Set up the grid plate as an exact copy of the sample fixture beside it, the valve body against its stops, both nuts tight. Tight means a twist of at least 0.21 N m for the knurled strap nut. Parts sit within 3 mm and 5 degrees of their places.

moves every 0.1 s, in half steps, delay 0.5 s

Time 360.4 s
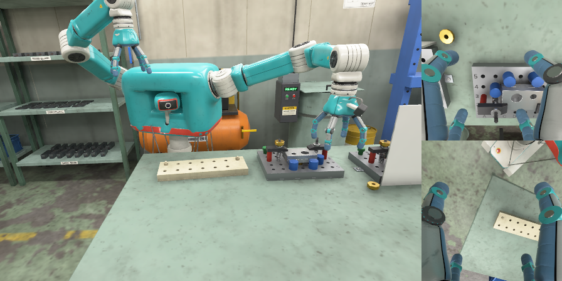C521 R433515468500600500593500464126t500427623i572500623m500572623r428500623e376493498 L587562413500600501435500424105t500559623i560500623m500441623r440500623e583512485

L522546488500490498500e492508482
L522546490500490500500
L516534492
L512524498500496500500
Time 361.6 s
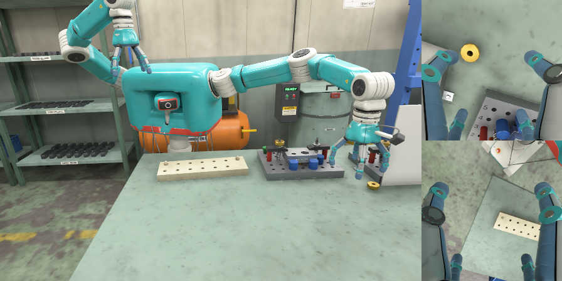C521 R433515468500600500593500464126t500427623i572500623m500572623r428500623e376493498 L598578406500600501460500409105t500559623i560500623m500441623r440500623e581517476

L512522496
L508520498498498500500
L506516500
L504514500
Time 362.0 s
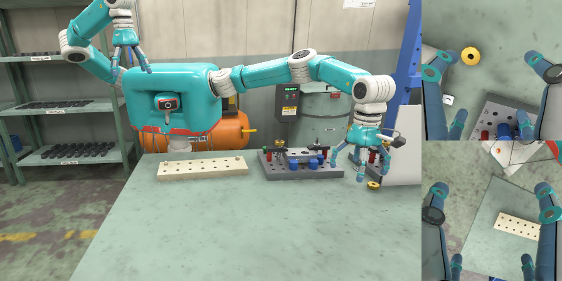C521 R433515468500600500593500464126t500427623i572500623m500572623r428500623e376493498 L600581406500600500460500409105t500559623i560500623m500441623r440500623e580518475

L502514500
L500512500
L500510500
L502508502
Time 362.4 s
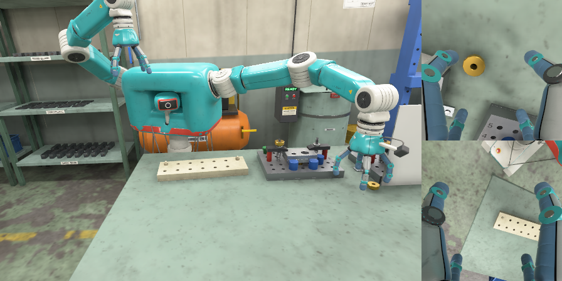C521 R433515468500600500593500464126t500427623i572500623m500572623r428500623e376493498 L602586405500600500460500408105t500559623i560500623m500441623r440500623e580521473

L502504502
L500500502
hold
hold
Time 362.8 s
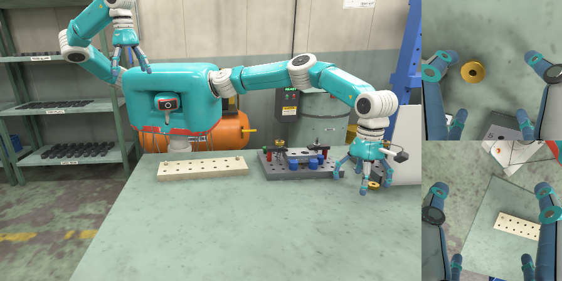C521 R433515468500600500593500464126t500427623i572500623m500572623r428500623e376493498 L602590405500600500460500408105t500559623i560500623m500441623r440500623e579522472

Lt500495500i495500500m500503500r504500500
Lt500494500m500504500r505500500
Li494500500m500504500r505500500
Li494500500m500504500r505500500
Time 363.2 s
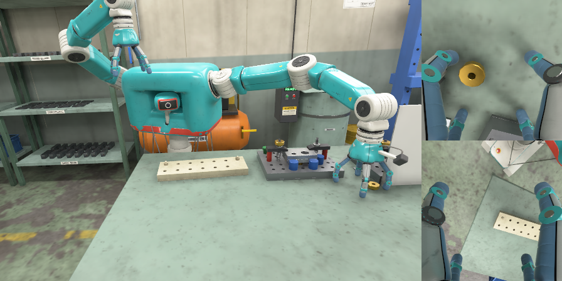C521 R433515468500600500593500464126t500427623i572500623m500572623r428500623e376493498 L602591405500600500460500408105t500559623i560500623m500441623r440500623e579522472

Li494500500m500504500r505500500
Lt500499500i494500500m500504500r505500500
Lt500498500i494500500m500505500r505500500
Lt500497500i494500500m500505500r505500500
Lt500496500i495500500m500505500r505500500
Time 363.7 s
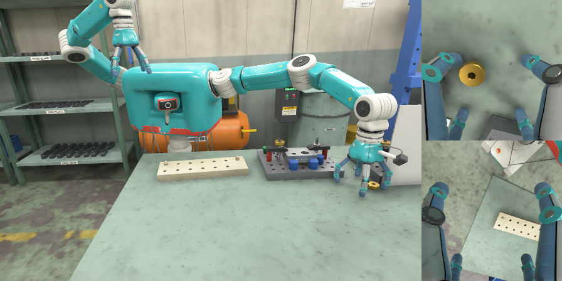C521 R433515468500600500593500464126t500427623i572500623m500572623r428500623e376493498 L602591405500600500460500408095t500554623i553500623m500445623r446500623e579522472

Lt500496500i495500500m500505500r505500500
Lt500497500i495500500m500505500r505500500
Lt500497500i495500500m500505500r505500500
Lt500496500i495500500m500505500r505500500
